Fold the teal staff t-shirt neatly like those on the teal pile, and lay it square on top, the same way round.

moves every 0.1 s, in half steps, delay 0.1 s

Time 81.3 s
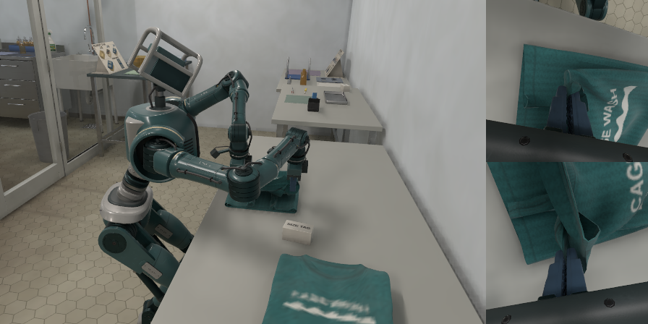C522 R548649566504597524513476596003e503609493 L500648573503597524514475596004e494566630

R499522490 L497522490502500498500
R499520492502500498500 L497518490502500498500
R499520494 L497520492
R499518494502500500500 L499520494502500500500
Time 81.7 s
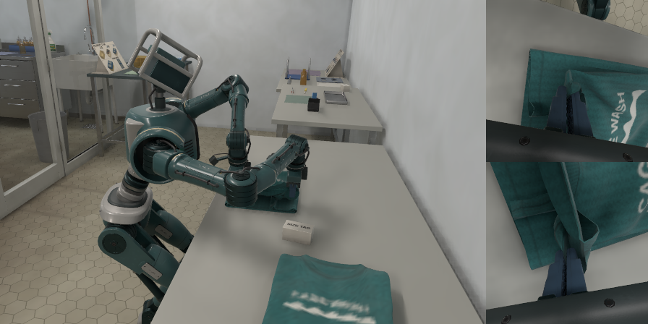C522 R548654564504596526513473595003e501612490 L499654571504596526514474596004e494570625

R501516496502500500500 L501516496
R501510496 L500508498
hold
L498500500
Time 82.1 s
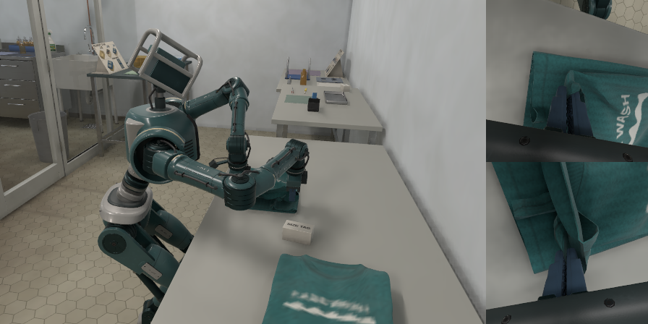C522 R548656563504596527513472595003e500613489 L499656570504596527514473595004e494571624

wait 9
R500500498496500501515 L500502498496500501514
R500502498490500503500 L500502498492500501500
R500502498488500502500 L500502498490500501500
R498500498488500500508 L501500496488500502508
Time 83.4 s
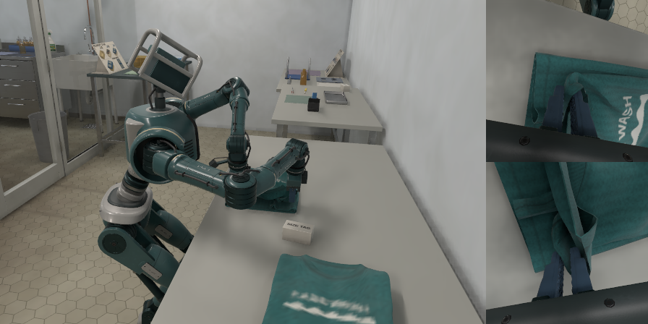C522 R548656563503597523514477596018e502612491 L499656570504597523514477596018e495571626

R499500496488500500500 L499500496488500502500
R499502496488500502504 L500500498488500500505
R501502496488500502500 L501502496488500500500
R501500496488500500503 L501502496488500502503
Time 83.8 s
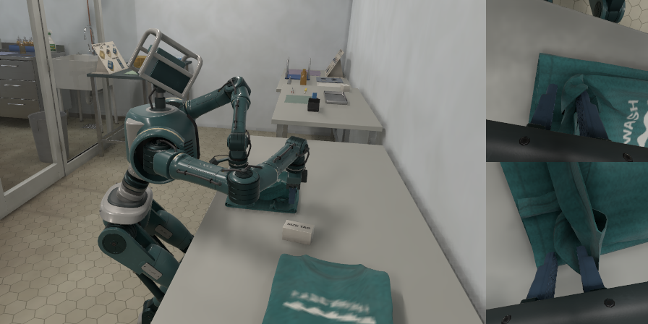C522 R548656562502599514514486598028e504611494 L499656569503599514514486598028e497571631

R501500496488500500500 L498502498490500503500
R499502496488500502500 L498500498490500503500
R498502498490500503500 L498500498488500502500
R500500498490500501500 L500500498488500500500
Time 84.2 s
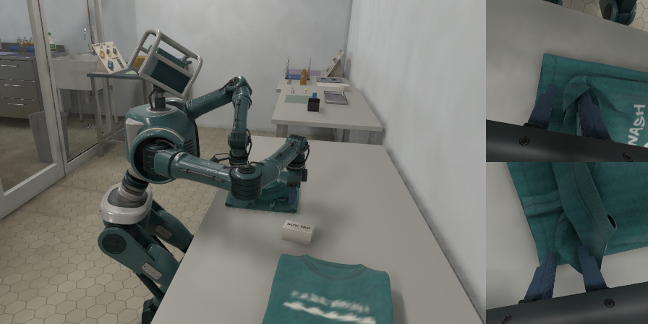C522 R548657561501600506514494599031e505610497 L499656568501600507514493599031e498572634

R500500498488500500500 L501500496490500501500
R498502498488500502505 L501502496490500503504
R497504494490500503500 L501504492488500502500
R495504489490500501500 L502504488488500500500
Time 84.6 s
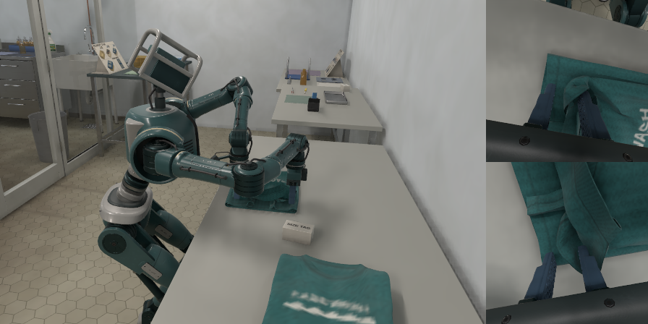C522 R548657561500600497514503599032e507608500 L499656568500600498514502599034e499573638

R496504487488500500497 L500504484490500501497
R496504485488500502500 L500504482490500501500
R496502483490500503500 L500504484490500501500e502504502
R494500485492500501500 L500504484490500503500e502502500
